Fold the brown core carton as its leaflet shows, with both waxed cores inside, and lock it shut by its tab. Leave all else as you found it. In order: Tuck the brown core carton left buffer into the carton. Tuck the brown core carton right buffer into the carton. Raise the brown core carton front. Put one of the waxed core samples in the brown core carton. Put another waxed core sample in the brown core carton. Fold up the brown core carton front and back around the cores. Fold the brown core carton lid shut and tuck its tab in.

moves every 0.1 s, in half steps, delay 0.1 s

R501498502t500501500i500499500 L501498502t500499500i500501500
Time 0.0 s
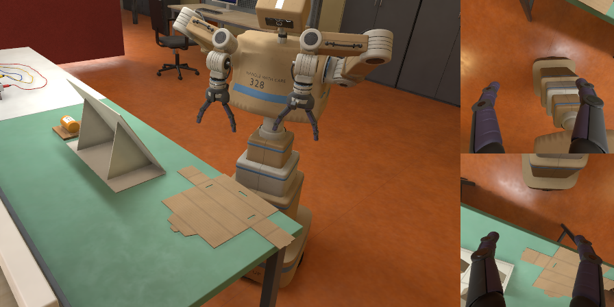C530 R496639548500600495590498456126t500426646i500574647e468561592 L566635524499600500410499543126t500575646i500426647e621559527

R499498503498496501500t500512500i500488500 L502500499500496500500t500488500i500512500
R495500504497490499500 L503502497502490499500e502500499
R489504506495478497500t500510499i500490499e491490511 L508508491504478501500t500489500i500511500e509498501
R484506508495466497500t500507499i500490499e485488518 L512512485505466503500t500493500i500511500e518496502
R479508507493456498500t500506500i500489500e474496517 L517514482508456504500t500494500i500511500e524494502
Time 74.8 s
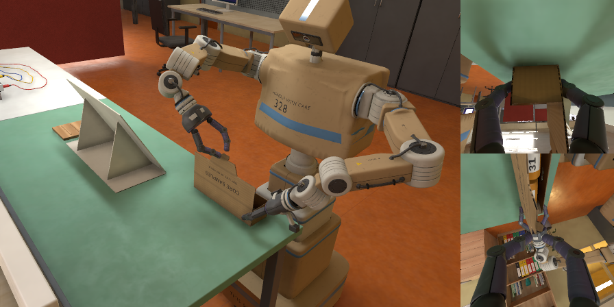C530 R500625469569565469566462565015t500484646i500516646e486576546 L530669453449569551428499430067t500541646i500457647e621603425

R508508506513500487500t500504500i500496500
R510510509511500488500t500508497i500489496
R510510511t500499502i500502502
R510508511t500506498i500490496
R508508510t500497502i500505503
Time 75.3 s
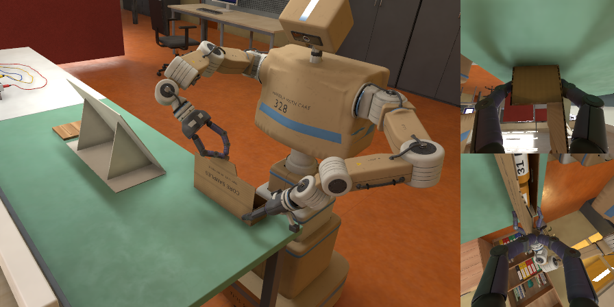C530 R502628470575561474562451562002t500490645i500508645e489580542 L530669453449569551428499430067t500541646i500457647e621603425

R503512509
R503516508499500503500t500496501i500506502
R504514505496500506500t500497501i500503501
R503510503491500511500
R503506503487500519500
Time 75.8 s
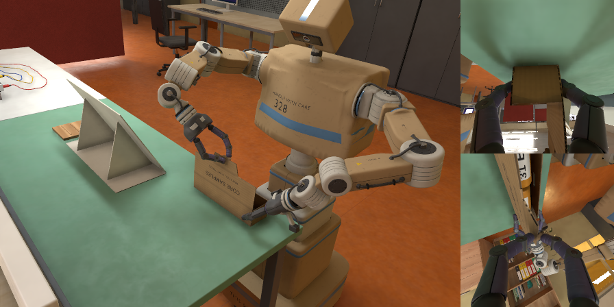C530 R502632471572564472564456563010t500487646i500514647e485581545 L530669453449569551428499430067t500541646i500457647e621603425

R503502503486498522500t500501500
R503500503489498518500i500499500
R503498503493500511500
Ri500498500
Ri500498499
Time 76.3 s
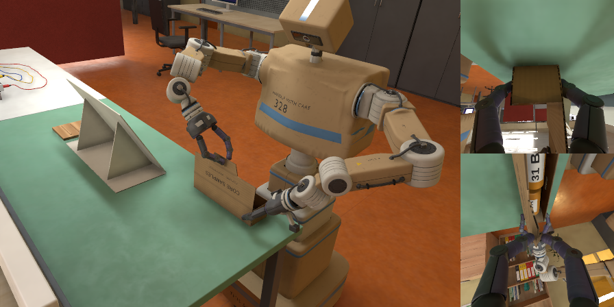C530 R503632471564570467568470567010t500487646i500514647e481579550 L530669453449569551428499430067t500541646i500457647e621603425

Ri500498499
Rt500506500i500498499
R501498504497500503500t500505498i500492497
R501498504496500506500t500509496i500485494
R501498504494500506500t500512493i500478489
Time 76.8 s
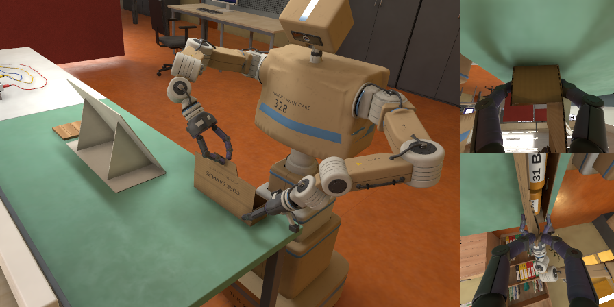C530 R503632471562570466568472567005t500490646i500511646e480579551 L530669453449569551428499430067t500541646i500457647e621603425

R501498504494500506500t500512494i500481491
Rt500513493i500483491
Ri500485493
Rt500513494i500484493
Ri500484492
Rt500510496i500487494 Lt500472494i500544486
Rt500503498i500496498 Lt500470493i500546484
R499492504499498503500t500499500i500501500 Li500547484
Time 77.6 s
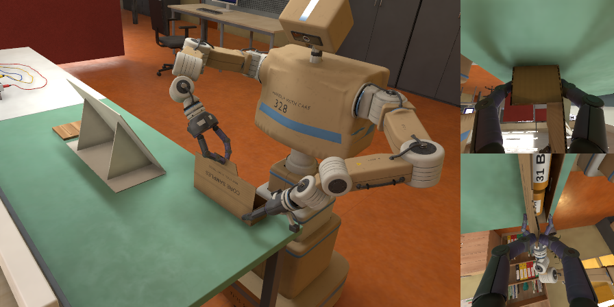C530 R503632471560571464569476568000t500491645i500507645e478579553 L530669453449569551428499430067t500541646i500457647e621603425

R499482504496498514500t500497500i500503500 Li500546485
R500470500496498525500t500496500i500505500
R494460489494500538500t500482500i500519500
R484458478493500547500t500471501i500529501
R464468461493500549500t500465501i500537501
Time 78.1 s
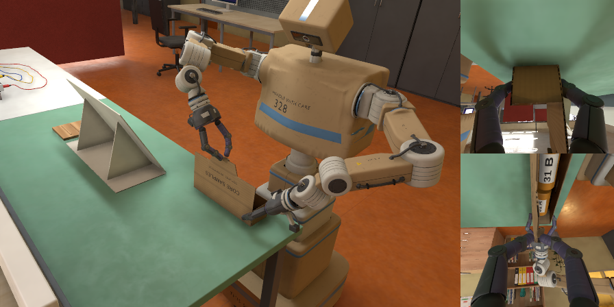C530 R501625469543581461572496570024t500478646i500519646e484569552 L530669453449569551428499430067t500541646i500458647e621603425

R447480448495502548500t500470500i500532500
R452500453500504538500
R468520468503504527500
R495530497505504515500i500504500
R521530525506504506500
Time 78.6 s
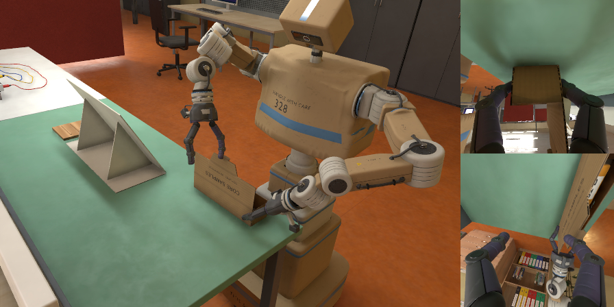C530 R492625458513591460570520569096t500443646i500555646e499566542 L530669453449569551428499430067t500541646i500458647e621603425

R539524542506502500500
R548520549505500496500
R551526550506500492500i500502500
R550534549509500490500
R543544540511498490500i500506499
